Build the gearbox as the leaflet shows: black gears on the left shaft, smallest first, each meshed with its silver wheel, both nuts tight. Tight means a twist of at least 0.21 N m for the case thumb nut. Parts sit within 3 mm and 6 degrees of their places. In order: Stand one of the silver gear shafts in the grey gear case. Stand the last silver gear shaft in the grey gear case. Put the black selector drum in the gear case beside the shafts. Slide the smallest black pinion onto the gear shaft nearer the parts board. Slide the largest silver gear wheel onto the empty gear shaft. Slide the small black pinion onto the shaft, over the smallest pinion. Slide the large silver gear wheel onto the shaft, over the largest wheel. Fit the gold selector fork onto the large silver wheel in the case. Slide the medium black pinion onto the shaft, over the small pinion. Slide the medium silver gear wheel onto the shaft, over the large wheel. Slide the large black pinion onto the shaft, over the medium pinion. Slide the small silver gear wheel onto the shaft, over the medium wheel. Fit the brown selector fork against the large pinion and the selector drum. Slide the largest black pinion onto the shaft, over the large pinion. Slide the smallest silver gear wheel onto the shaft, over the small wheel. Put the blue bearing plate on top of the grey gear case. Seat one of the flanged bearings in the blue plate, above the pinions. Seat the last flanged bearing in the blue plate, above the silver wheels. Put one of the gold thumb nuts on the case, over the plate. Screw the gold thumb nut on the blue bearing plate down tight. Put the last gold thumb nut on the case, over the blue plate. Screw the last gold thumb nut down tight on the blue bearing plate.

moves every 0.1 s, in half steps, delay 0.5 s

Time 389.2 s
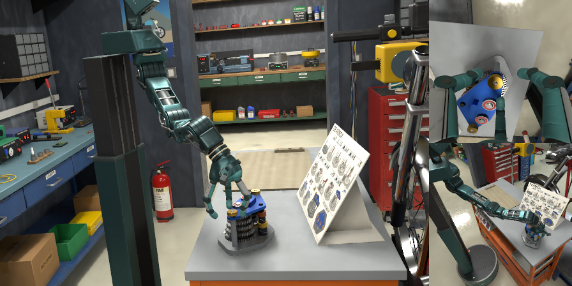C513 R498621558500600500417500556071t500455653i538522652m462522653e462569630

R499500504
R493502527
R481502553
R477502562
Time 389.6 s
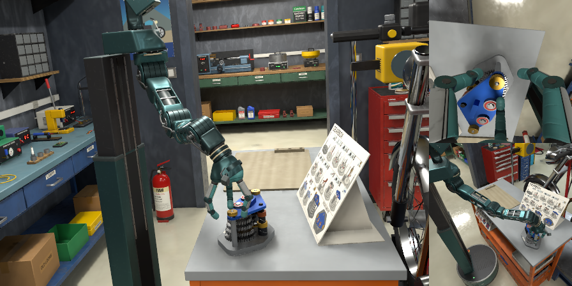C513 R499621558500600500417500556071t500455653i538522652m462522653e462569630

R478500534
R482500497
R494500468
R499502454
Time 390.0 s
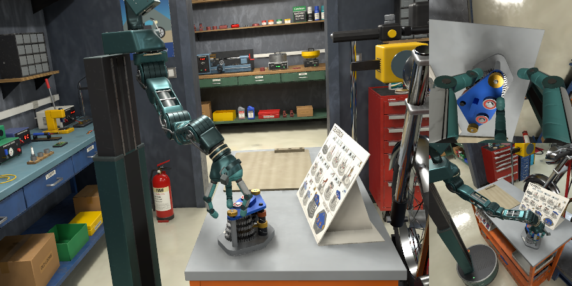C513 R498621560500600500417500556071t500455653i538522652m462522653e462573632

R479500455
R451500459
R446502466
R466500475t500511499
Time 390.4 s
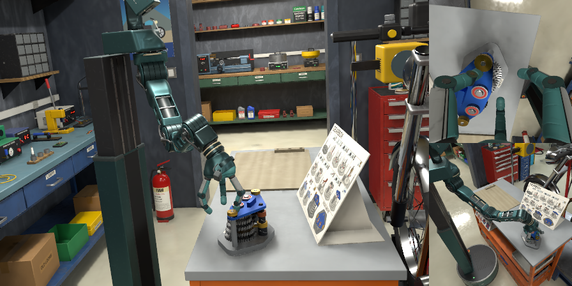C513 R494621568500600500417500555071t500455653i538522652m462522653e459583637

R527496493t500509499
R579498508t500502500
R562502530t500499500
R513502554
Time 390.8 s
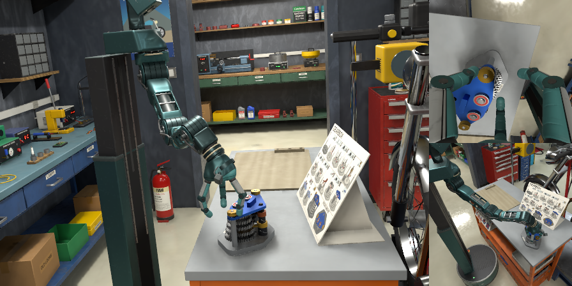C513 R493621561500600500416500554078t500446653i538522652m462522653e458576632

R478502561
R470502535
R474500498
R491500471
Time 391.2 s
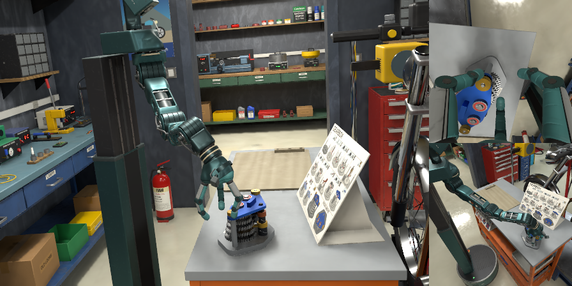C513 R495621558500600501417500556070t500457652i538522652m462522653e461570630

R499500454
R479498455
R451498462
R444500469
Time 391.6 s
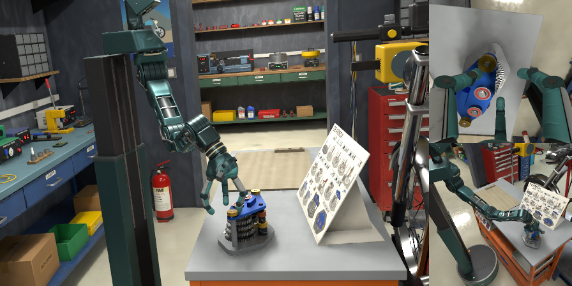C513 R495621568500600500417500556071t500455652i538522652m462522653e460583637

R462500477t500511499
R522498494t500511499
R579498508t500503500
R566500531t500499500
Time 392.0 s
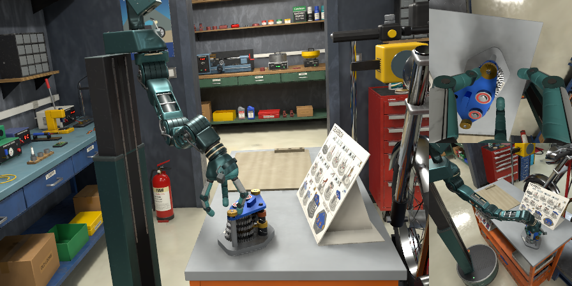C513 R495621563500600500416500554074t500451653i538522652m462522653e459577633

R519502556
R480502565
R472500539m499501500
R474498498
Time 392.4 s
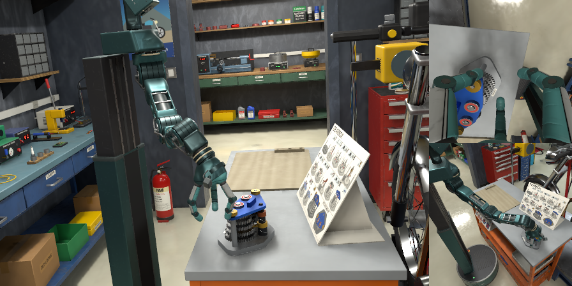C513 R489621557500600501417500556070t500457652i538522652m462522653e457573630

R492500467
R503502452
R481502451t500495502
R453502456t500490503
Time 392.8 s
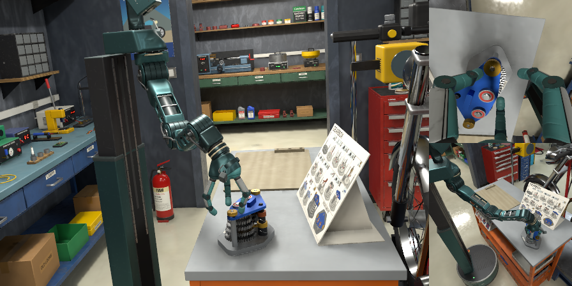C513 R497621567500600500417500556071t500456652i538522652m462522653e460582637

R442502448t500487503
R450504439t500490501
R497504446
R545502461t500497500
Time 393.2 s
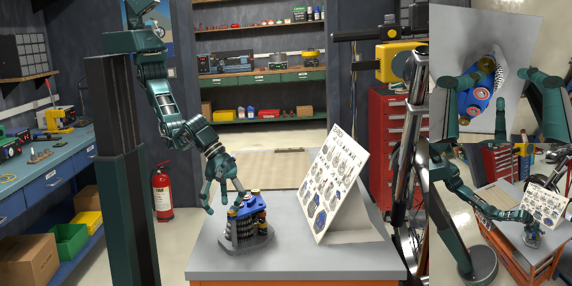C513 R496621566500600502416499554066t500464650i538522652m462522653e460579634

R542504506t500503500
R513500557t500504500
R488498578
R482498549t500503499
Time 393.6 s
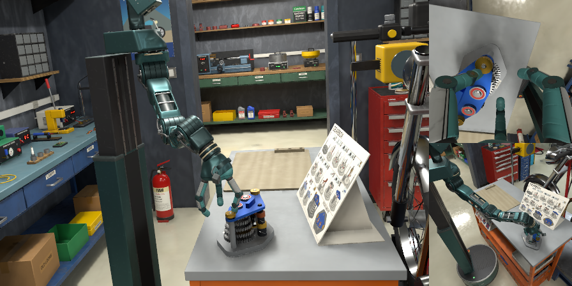C513 R492621563502600503414500551072t500455653i538522652m462522653e457576632

R481500499
R491504461t500501500
R502504450
R487500463
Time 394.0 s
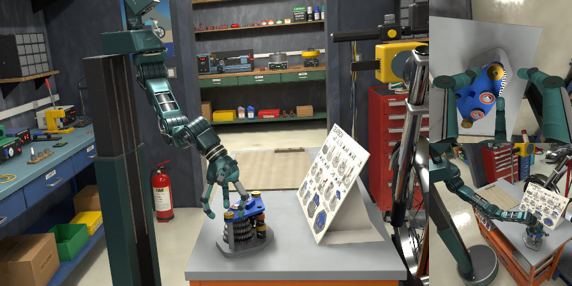C513 R496621562500600501417500555073t500453653i538522652m462522652e460578634

R464500481
R460500483
R470500473
R510500473t500508499
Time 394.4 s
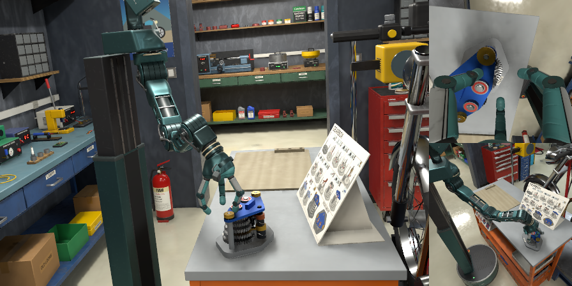C513 R493621566500600500417500556071t500456652i538522652m462522653e459581636

R553502482t500512499
R555500496t500511499
R531496505t500502500
R524496508t500498500
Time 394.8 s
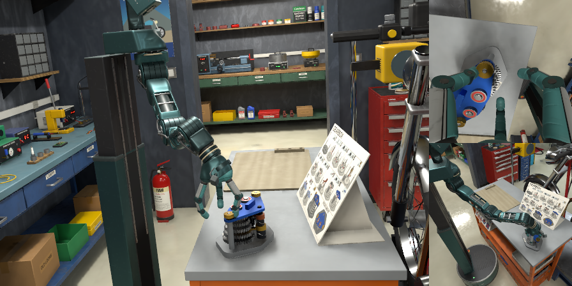C513 R492621561501600501416500554076t500449653i538522652m462522653e457576632

R525498506
Rt500498500
R513502499500500497500t500502500i498499500m501499500
R513494499500494497500t500508500i493496500m506497500
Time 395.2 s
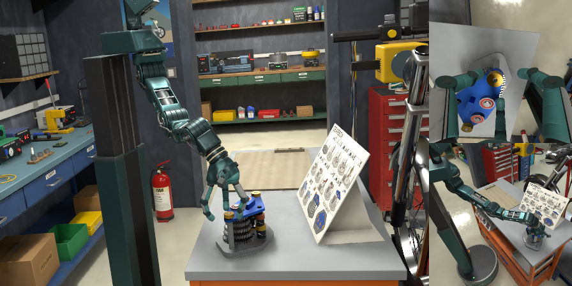C513 R496622557499600501416498555070t500458652i538522652m461523653e462568629

R516484499501488498500t500512500i490494500m510494500
R514484498500482500500t500511500i490494500m510494500
R510492497498478499500t500505500i496498500m504498500
R501508498498484499500t500503500i496498500m504498500
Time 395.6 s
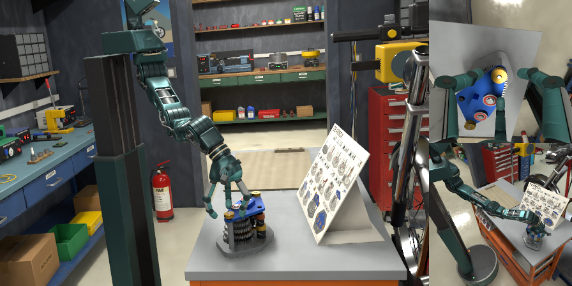C513 R498621558499600500416499555070t500456652i538522652m463521652e462568629

R500518497t500503499i494496498m505497499
R498520499t500510496i486492495m513492495
R503520502503500500500t500518493i478487490m521488489
Rt500519492i474485487m523487487
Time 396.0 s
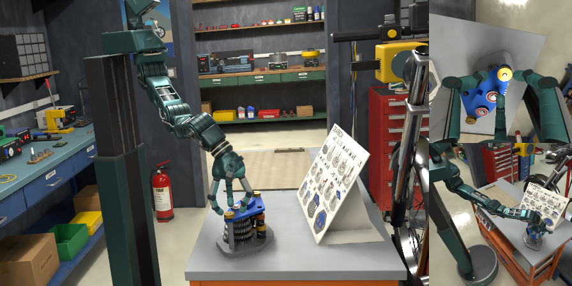C513 R501618558499600501411499546050t500468652i529517652m471517652e463564628

Rt500512494i477487488m514492491
R512514511t500506497m505497498
R513514512m499501502
hold
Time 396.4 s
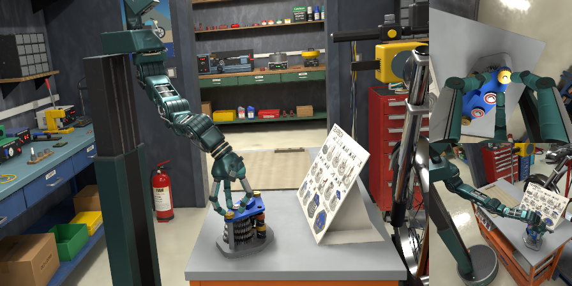C513 R500619557500600498408500540037t500474651i525514650m478513651e463561627

hold
R513514512504510498500
R513514512504522498500
R513514512504530498500m501500500
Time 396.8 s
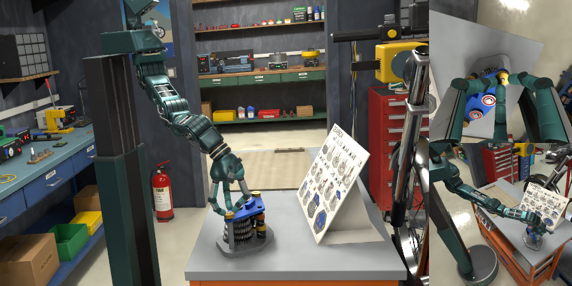C513 R499619556499600498409500541011t500485647i521512649m498501639e463560626

R511514513504534498500
R511514515504536498500
R511514518507536498500i481489490
R513514519507536498500
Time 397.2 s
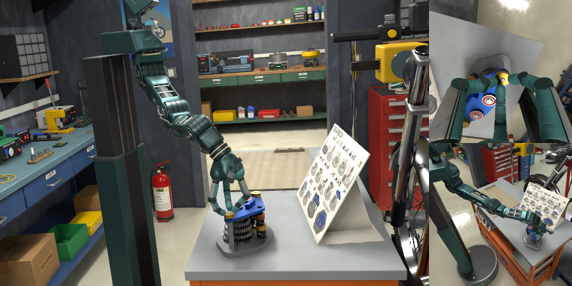C513 R499619556499600498410500543012t500485647i521512649m497502641e463562627

R516514519504536498500
R517514517504532498500
R515514516504526498500
R515512513503514500500
